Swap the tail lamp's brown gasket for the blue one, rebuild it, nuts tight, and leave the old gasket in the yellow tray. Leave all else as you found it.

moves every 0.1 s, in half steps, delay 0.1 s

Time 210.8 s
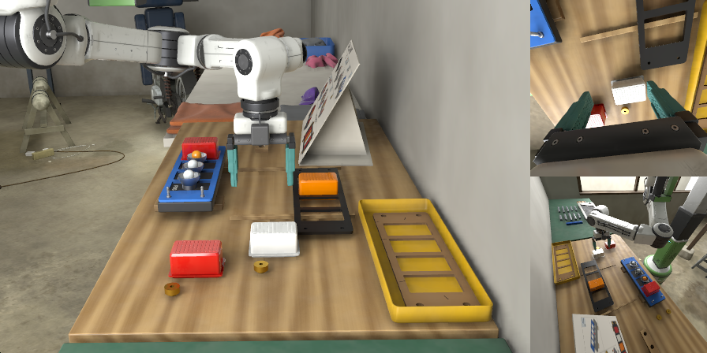C521 R499610514500600501600500499094e451554581

R521564445
R511558472
R504536491
hold
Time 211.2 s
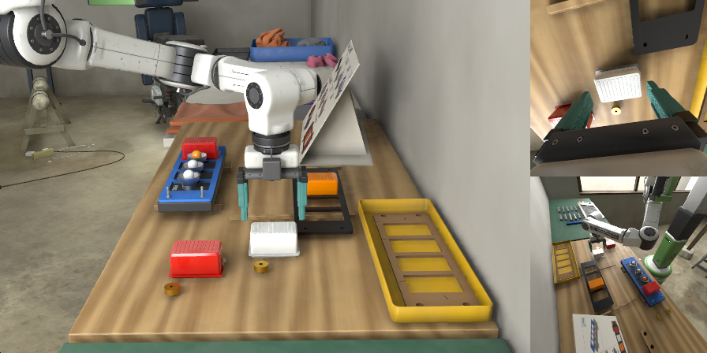C521 R502621506500600500600500499094e456561574

R500500500
hold
hold
R500518502
R500538502
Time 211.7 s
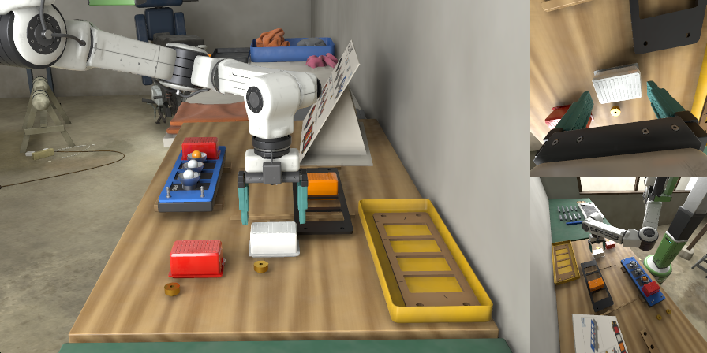C521 R502623506500600500600500499094e456562574

R500540500
R498530500
R498516500
hold
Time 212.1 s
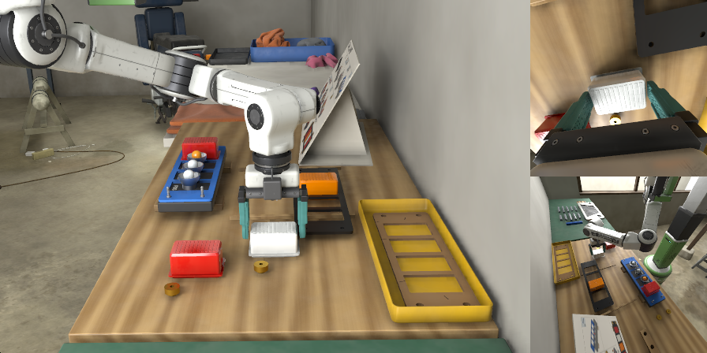C521 R502630506500600500600500499094e455566574

hold
R500500500500500500460
R500500500500500500460
R500500500500500500460
R500498500
R500498500500500500460
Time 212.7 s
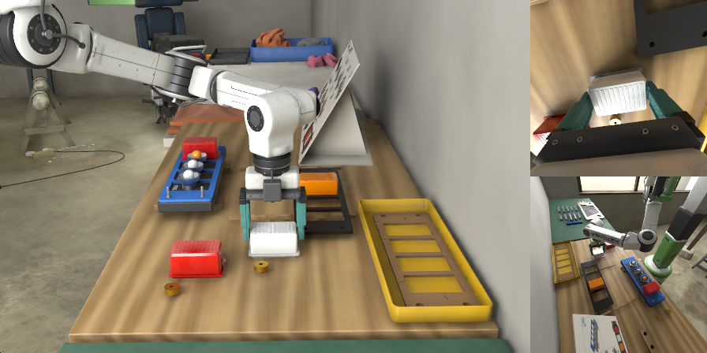C521 R502630506500600500600500499086e455566574

R500498500500500500490
R500498500500500500490
R500488500500500500490
R500476500
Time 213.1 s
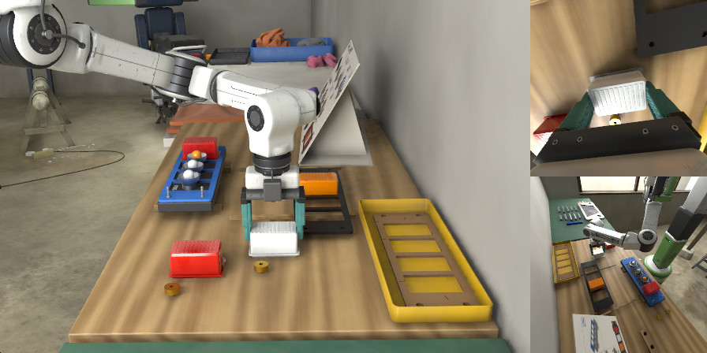C521 R502629506500600500600500499085e455565574

R500466500e507478506
R500462500e507476506
R500472500e503486505
Re501494502
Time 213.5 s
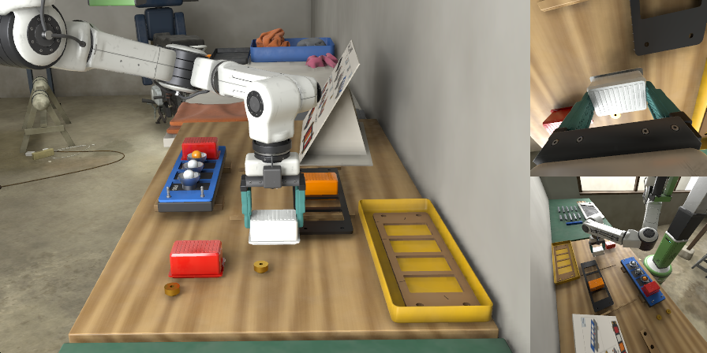C521 R502622506500600500600500498085e456562575

hold
hold
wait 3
R497472503498500501500
R494444509496500501500
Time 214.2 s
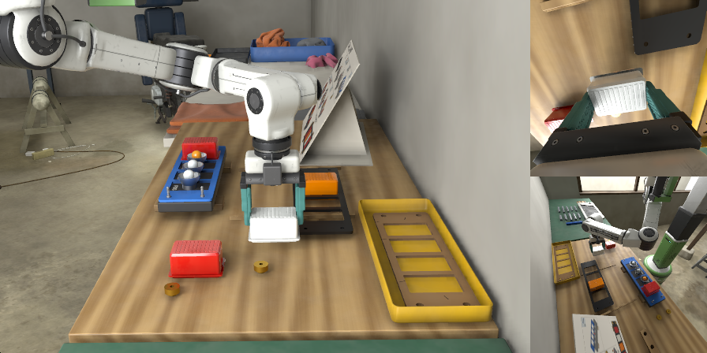C521 R502622506500600500600500499085e456561575

R484424525
R473420543496500499500
R462428563
R455446576496500501500e421470555
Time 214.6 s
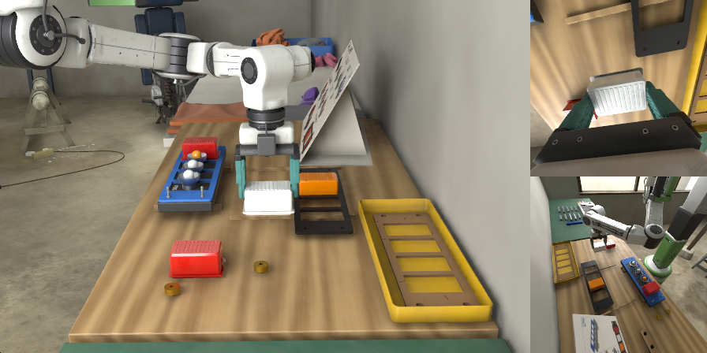C521 R498606513501600497600499499085e448554583

R450470583
R446488588498500501500
R446496590498500501500
R446498590498500501500
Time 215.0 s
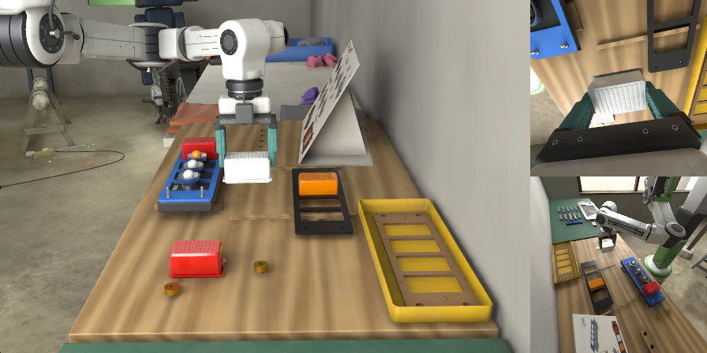C521 R488601531500600495600500499085e427552593

R446500590498500500500
R446500590496500499500e387494518
R445498592
R447498592498500501500
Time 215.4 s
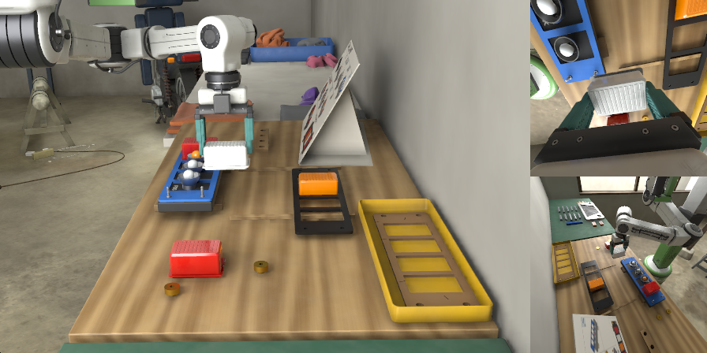C521 R476601550500600492600500499085e403551597

R446500590498500501500
R446500590496500501500
R446504590
R449510587498500500500e425496486
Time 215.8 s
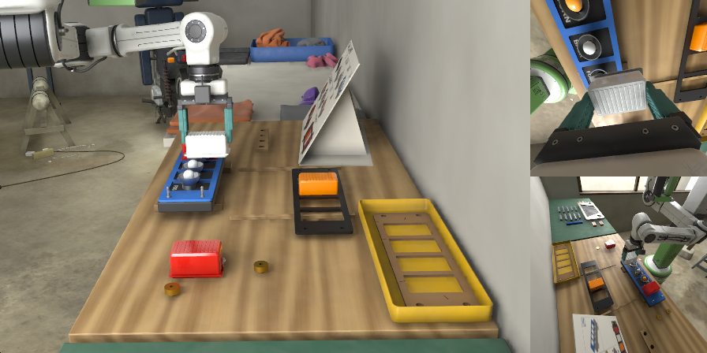C521 R465601569500599489600500498085e383552596

R458524572498500500500
R469534552
R483536527
R494530509500500500500
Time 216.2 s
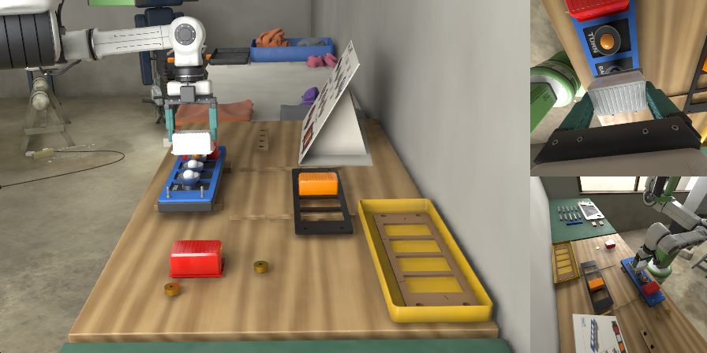C521 R456607583500599488600500498085e374554593

R500518500
hold
hold
R500502500
R500508500
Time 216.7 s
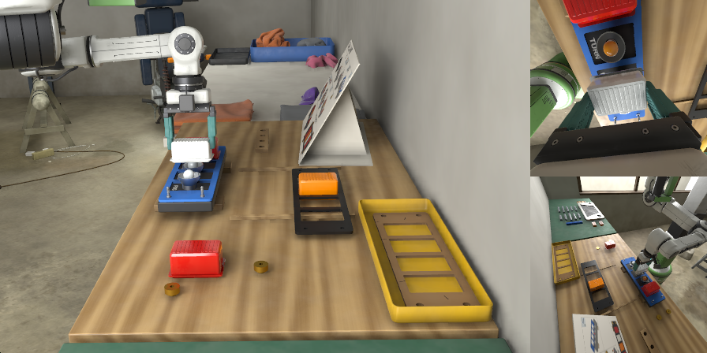C521 R456610583500599488600500498085e374555593

R500510498
R500510498
R499508498500500498500
R499508496
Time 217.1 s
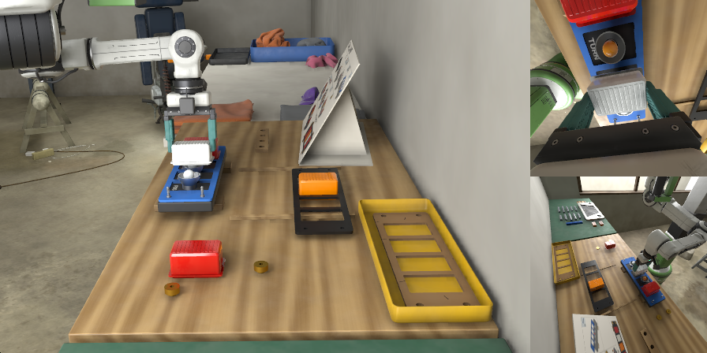C521 R456612583500599488600500498085e374557592

R501508496500500498500
R503510497501500496500
R500514498503500495500
R500516498503500495500
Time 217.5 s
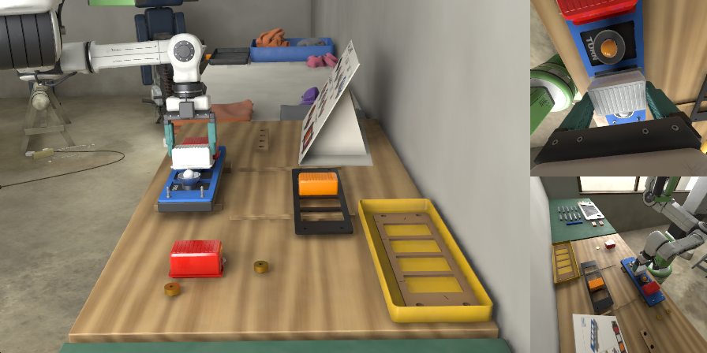C521 R457614582502599489600497498085e372559591

R500516500503500497500
R500514500503498497500
R500510500
R498506500502500500500
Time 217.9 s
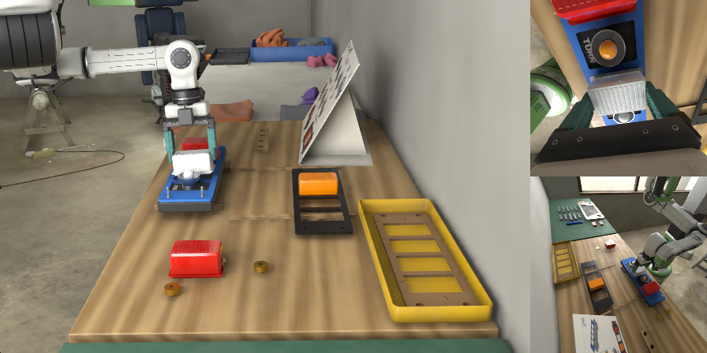C521 R457617582505599491600495499085e371561590

R498504501503500503500
R495502503505500503500
R498502501509500504500
R500504500509500504500
